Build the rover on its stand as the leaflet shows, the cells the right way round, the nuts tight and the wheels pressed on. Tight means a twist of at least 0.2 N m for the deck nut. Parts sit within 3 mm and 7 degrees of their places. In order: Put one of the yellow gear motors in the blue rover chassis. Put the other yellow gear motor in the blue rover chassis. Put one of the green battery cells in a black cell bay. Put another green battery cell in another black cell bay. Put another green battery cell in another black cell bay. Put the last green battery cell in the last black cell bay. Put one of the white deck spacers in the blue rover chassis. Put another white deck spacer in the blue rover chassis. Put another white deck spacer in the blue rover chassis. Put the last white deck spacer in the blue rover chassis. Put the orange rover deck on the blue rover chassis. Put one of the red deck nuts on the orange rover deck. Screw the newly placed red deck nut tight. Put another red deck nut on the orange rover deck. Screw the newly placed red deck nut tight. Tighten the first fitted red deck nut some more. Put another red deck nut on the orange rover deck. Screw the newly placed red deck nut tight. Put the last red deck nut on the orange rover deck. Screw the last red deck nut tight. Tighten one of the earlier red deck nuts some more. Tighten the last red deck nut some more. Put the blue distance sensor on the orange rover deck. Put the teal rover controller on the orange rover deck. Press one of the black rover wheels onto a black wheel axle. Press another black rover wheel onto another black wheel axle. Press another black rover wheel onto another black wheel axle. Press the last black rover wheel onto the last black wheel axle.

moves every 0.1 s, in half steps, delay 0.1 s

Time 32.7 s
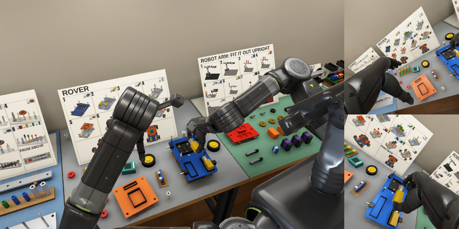C540 R519657394491599495460501592036t515512624i515581625m506545563r490542556l478542551e597603423 L472620363500600500549500413096t515512623i521394624m504394625r487393622l472396602e451626296

R493520444500504500500
R493528460498502499500
R495534478
R498536489e481512493
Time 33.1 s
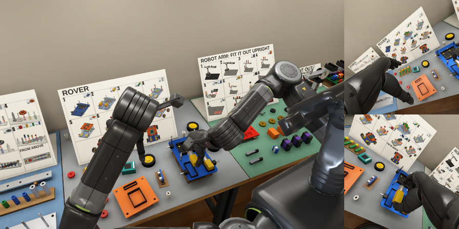C540 R517661383491599495462502593036t515512624i515581625m506545563r490542556l478542551e588603418 L472620363500600500549500413096t515512623i521394624m504394625r487393622l472396602e451626296

R500534496
R500530500
R500520500e492520502
R501516498
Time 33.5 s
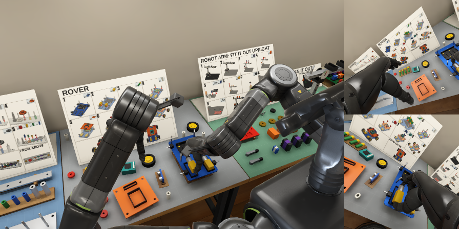C540 R516667383491599494462502593036t515512624i515581625m506545563r490542556l478542551e586606417 L472620363500600500549500413096t515512623i521394624m504394625r487393622l472396602e451627298

Re493520503
R502502501
hold
hold
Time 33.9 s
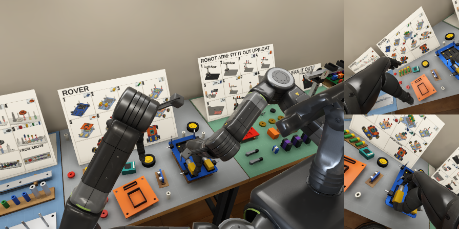C540 R516670383491599494462502593036t515512624i515581625m506545563r490542556l478542551e585610418 L472620363500600500549500413096t515512623i521394624m504394625r487393622l472396602e451627298

hold
R504496498502500501500
R501498498
R501500498
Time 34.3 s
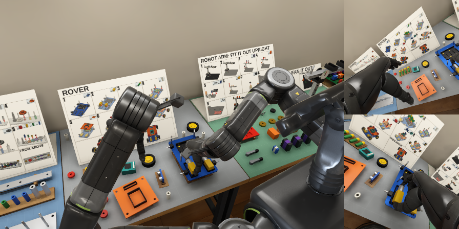C540 R516670383491599495462501593036t515512624i515581625m506545563r490542556l478542551e585609418 L472620363500600500549500413096t515512623i521394624m504394625r487393622l472396602e451627298

R503502499501500503500
R503502499
R503502499
R503502499
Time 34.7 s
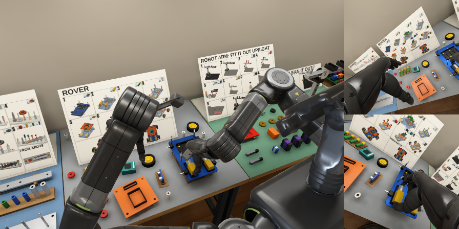C540 R516670383490599495462501593036t515512624i515581625m506545563r490542556l478542551e585610418 L472620363500600500549500413096t515512623i521394624m504394625r487393622l472396602e451627298

R503502499
hold
R503500499
hold
hold
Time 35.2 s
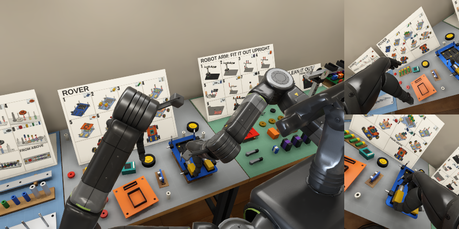C540 R516671383490599495462501593036t515512624i515581625m506545563r490542556l478542551e585610418 L472620363500600500549500413096t515512623i521394624m504394625r487393622l472396602e451627298

hold
Rt500511499i501489499
Rt500499500i500499500
Ri500501500
Rt500499500i500502500
Rt500499500i500502500
Rt500498500i500502500
Rt500494500i500505500m500499504r500500503l501498502
Rt500496500m500500506r500499504l500499503
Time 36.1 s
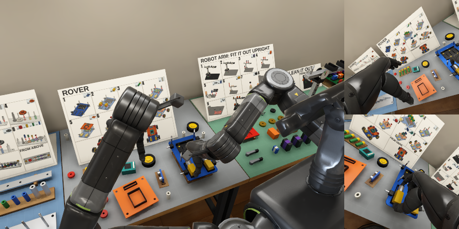C540 R516671383490599495462501593041t515508624i514584625m506545563r490542556l478542551e585610418 L472620363500600500549500413096t515512623i521394624m504394625r487393622l472396602e451627298

Rm500500506r501497505l501498506
Rm500500506r500499506l500500504
Rm500499505l500499502
Rm500499504r500501503l500500502
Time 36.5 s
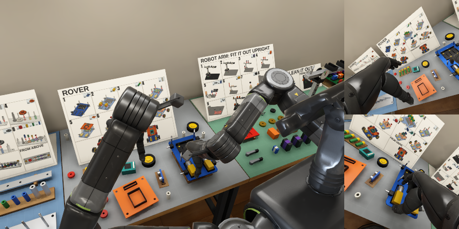C540 R516671383490599495462501593047t515504624i514588625m506544570r490540562l479540556e585610418 L472620363500600500549500413096t515512623i521394624m504394625r487393622l472396602e451627298

Rr500500502
Rm500500501
Rt500501500m500500501r500500501l500500501
hold
R503494499501498498500
R501492498502498494500l501500501
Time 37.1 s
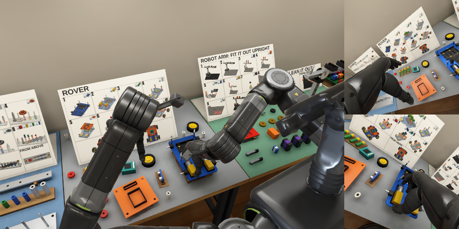C540 R516671383490599495462501593046t515505624i514588625m506543574r490540566l478540558e585610418 L472620363500600500549500413096t515512623i521394624m504394625r487393622l472396602e451627298

R502486497504500486500
R500484496506500483500l501499501
R500482496506500487500
R503484495503500492500
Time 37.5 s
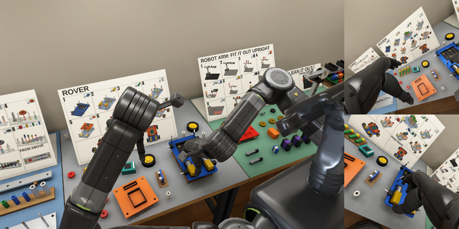C540 R516669382499600498461501592046t515505624i514588625m506543574r490540566l479539559e582608416 L472620363500600500549500413096t515512623i521394624m504394625r487393622l472396602e451627298

R505486496
R504490498500500500500
hold
hold
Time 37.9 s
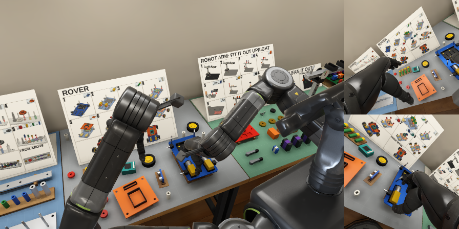C540 R516667382501600499462502592046t515505624i514588625m506543574r490540566l479539560e582607414 L472620363500600500549500413096t515512623i521394624m504394625r487393622l472396602e451627298

hold
Rt500506500i501494500
Rt500511500i501489500
Rt500512500i501488500
Rt500511500i500488500
Rt500509500i500488500
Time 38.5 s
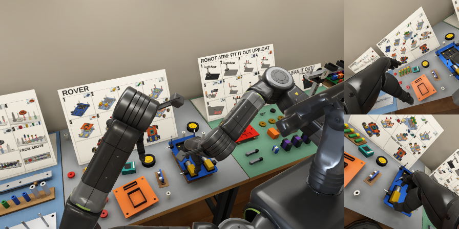C540 R516667382501600499462501592032t515514624i515579625m506543574r490540566l479539560e582607414 L472620363500600500549500413096t515512623i521394624m504394625r487393622l472396602e451627298

Rt500508500i500488500
Rt500509500i500489500
Rt500510500i500495500
Rt500501500
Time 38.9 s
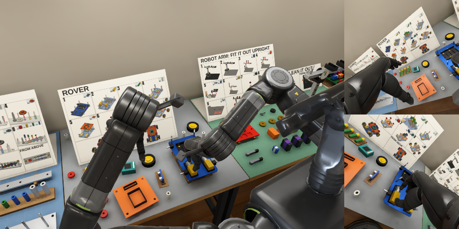C540 R516667382501600499462501592015t515524624i515565626m506543574r490540566l479539560e582607414 L472620363500600500549500413096t515512623i521394624m504394625r487393622l472396602e451627298

Rt500504499i501493498m500500499r500500499l500500499
Rt500501500i500498500m499500500r500500501l500501500
Rt500504500m499500500r500500501l500501500
Rt500503501m500500501l500500501
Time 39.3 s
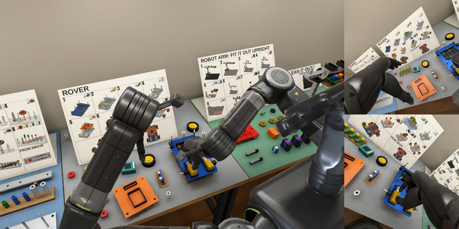C540 R516667382501600499462501592006t515530624i516559625m506543574r490540566l479539559e582607414 L472620363500600500549500413096t515512623i521394624m504394625r487393622l472396602e451627298

Rt500504499i500496499m501500500r500500499l500499500
Rt500501500i499500500r500500499
Ri500501500
hold
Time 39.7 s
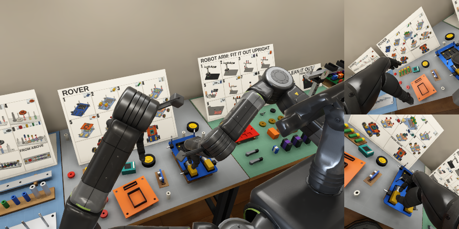C540 R516667382501600499462501592002t516534624i516558625m507543574r490540566l479539560e582607414 L472620363500600500549500413096t515512623i521394624m504394625r487393622l472396602e451627298

hold
R504498498
R505500496
R506502494
R506504494
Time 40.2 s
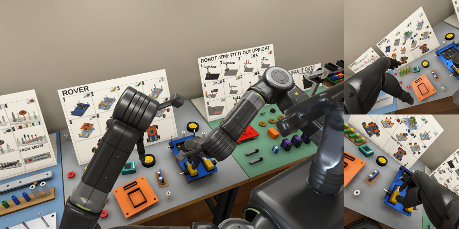C540 R516667382501600499462501592004t515532624i516560625m507543574r490540566l479539559e582607414 L472620363500600500549500413096t515512623i521394624m504394625r487393622l472396602e451627298

R506504494
R505504496
R504504498
R503504499t500501500
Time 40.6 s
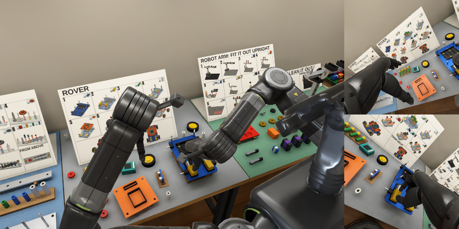C540 R517668381501600499462501592004t515532624i516560625m507543574r490540566l479539559e581607414 L472620363500600500549500413096t515512623i521394624m504394625r487393622l472396602e451627298

R503506499
R502508501
R502508501
R503508499
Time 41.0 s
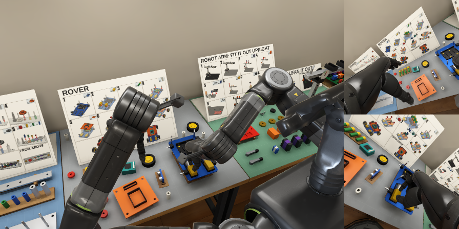C540 R517668380500600498462502592003t515534624i516561625m507543574r490540566l479539559e581608414 L472620363500600500549500413096t515512623i521394624m504394625r487393622l472396602e451627298

R503508499
Rt500499500
Rt500499501
hold
Rt501498501
R503506499t501491501i499506500
R504502500t501486500i499509500
R504490500t501484500
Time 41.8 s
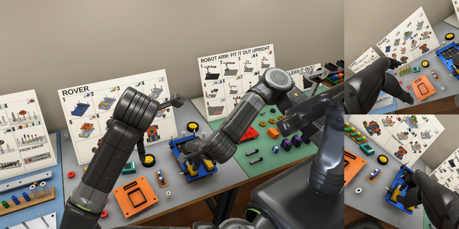C540 R517668380500600498462502592005t515533624i515563625m507543574r490540566l479539559e581608414 L472620363500600500549500413096t515512623i521394624m504394625r487393622l472396602e451627298

R506474499t501484500
R509458501t500493500
R516450508t499502500e522462500
R524446518t499505500e538442500
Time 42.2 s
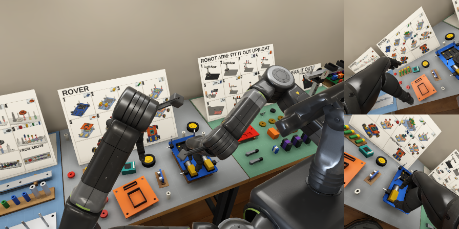C540 R517663381501600499462502592024t516518624i515570625m507543574r490540566l479539559e582606414 L472620363500600500549500413096t515512623i521394624m504394625r487393622l472396602e451627298

R532440528t499505500
R542442534t500503500e559460516
R551442542
R560446548
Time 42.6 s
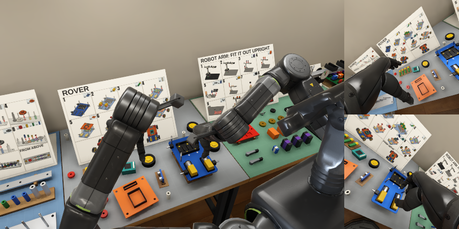C540 R524653386500600499462501592018t515523624i515570625m507543574r490540566l479539559e591596416 L472620363500600500549500413096t515512623i521394624m504394625r487393622l472396602e451627297

R563452550
R563462550
R561466549
R561468549e578494519
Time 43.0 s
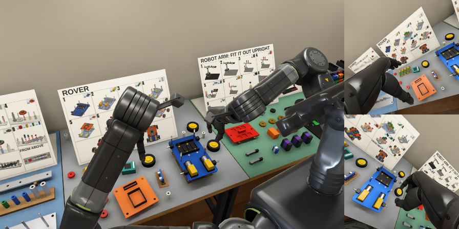C540 R536644396500600499462501592018t515524624i515570625m507543574r490540566l479539559e607594422 L472620363500600500549500413096t515512623i521394624m504394625r487393622l472396602e451627298

R563470547
R564470548
R563474550
R560470555
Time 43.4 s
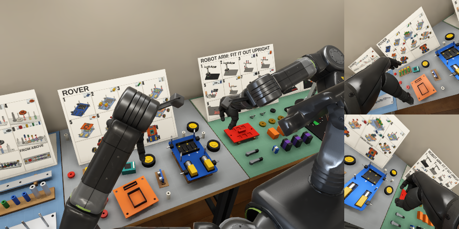C540 R548638406500600499462501592018t515524624i515570625m507543574r490540566l479539559e623594425 L472620363500600500549500413096t515512623i521394624m504394625r487393622l472396602e451626296

R560468555
R559468552
R560468548
R551472539e561508494
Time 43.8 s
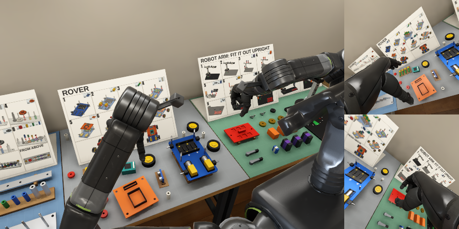C540 R559633416500600498461502592018t515524624i515570625m507543574r490540566l479539559e638597427 L472620363500600500549500413096t515512623i521394624m504394625r487393622l472396602e451627296

R539480528
R524488515
hold
hold
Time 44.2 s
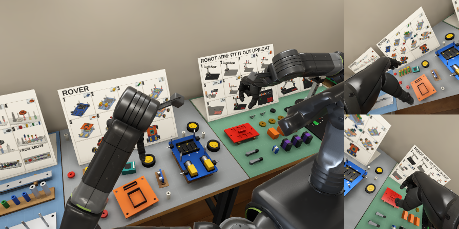C540 R565629421500600499462502592018t515524624i515570625m507543574r490540566l479539559e648598426 L472620363500600500549500413096t515512623i521394624m504394625r487393622l472396602e451627297

hold
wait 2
Lm500501500
Li498500500m500515500r500508501l500501501
Li496500500m500547485r500538496l502520507
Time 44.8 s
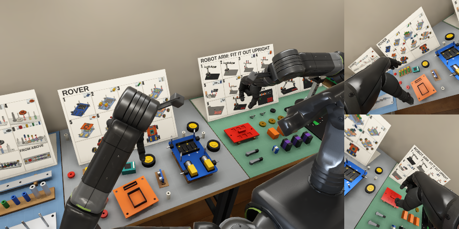C540 R565629421501600499462501592018t515524624i515570625m507543574r490540566l479539559e648598426 L472620363500600500549500413096t515512623i521394624m504394625r487393622l472396602e451627297

Li495500500m501555465r502563471l505552499
Lm502543453r502555450l507563471
Li498500500m502519463r502528451l505543452
Lr501505472l502514460
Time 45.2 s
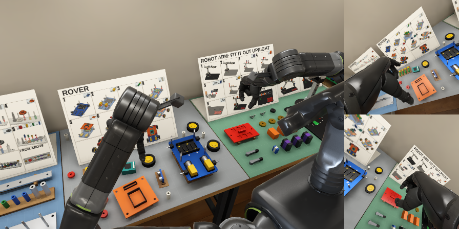C540 R565629421501600499462501592018t515524624i515570625m507543574r490540566l479539559e648598426 L472620363500600500549500413074t515512623i516395624m505451593r489455595l477447601e451627297

Ll501500484
Lr500499497l501500498
L499500502t500495501i500505501r500500498l500500497
R503498499 L496508507t500489501i500511501e500502488
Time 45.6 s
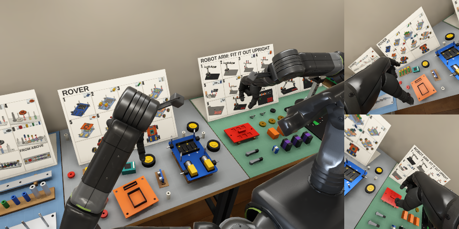C540 R565629421501600499462501592018t515524624i515570625m507543574r490540566l479539559e648598426 L472620363500600500549500413072t515512623i516395624m506457574r490460568l479462563e451627297

L486520515500502500500t500488501i500511501e502500475
L475538524500506500500t500487500i500512500e503502462
L465552532500506500500t500489500i500506500l501500500
L460562541502506501500t500494500i500506500
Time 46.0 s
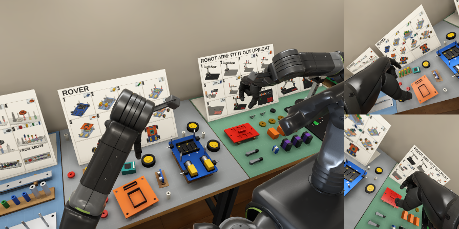C540 R565629421501600499462502592018t515524624i515570625m507543574r490540566l479539559e648598426 L469624366500600500548500412052t515499624i516407625m506457574r490460566l478461560e451627293

L459564542502506501500t500495500i500505500e501522479
L457564541502506501500t500491500i500511500m500500498r500500498l500499498
L458560540502506501500t499499500i499501500m500499500r500500501l500499500
L456558539502508501500t500501500r500500501
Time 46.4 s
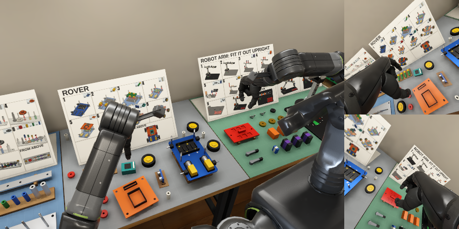C540 R565629422501600499462502592018t515524624i515570625m507543574r490540566l479539559e648598426 L461637374500600500544500410039t515491624i516416625m506457574r490460566l479461559e451631289

L456558536502508501500t500504500m500500501r500500501l500500501
L456558536500506500500
L455558538500506500500
L456556539502506501500
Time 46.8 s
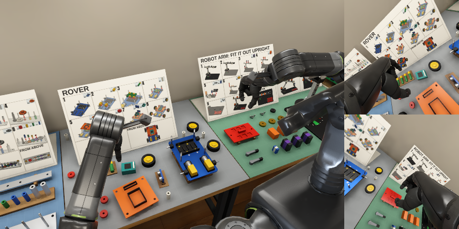C540 R565629421501600499462501592018t515524624i515570625m507543574r490540566l479539559e648598426 L453647381500600500539500408041t515491624i515414625m506456574r490460566l478460560e452635289

L459556535502506501500
L466556531502506501500
L474556526
L484556521
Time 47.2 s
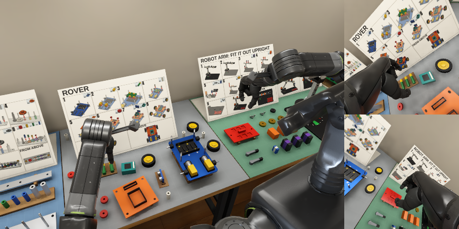C540 R565629421501600499462501592018t515524624i515570625m507543574r490540566l479539559e648598426 L443660389500600500535500406041t515492624i515414625m506457574r490460566l478460560e451639292

L494554517
L498552515
L501544513
L501528506
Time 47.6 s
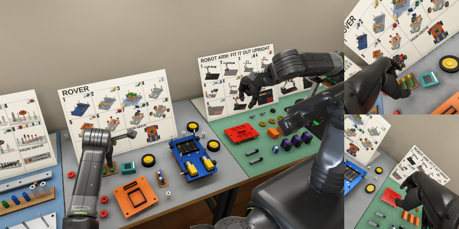C540 R565629421501600499462501592018t515524624i515570625m507543574r490540566l479539559e648598426 L440671393500600501534500406041t515492624i515414625m506457574r490460566l478460560e452643293

L502512504
hold
hold
hold
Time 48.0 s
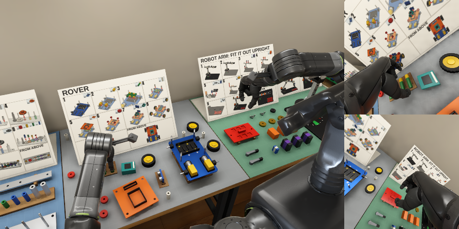C540 R565629421501600499462501592018t515524624i515570625m507543574r490540566l479539559e648598426 L440676394500600501534501406041t515492624i515414625m506457574r490460566l478460560e452644294

hold
hold
L504494498
hold
L504494498
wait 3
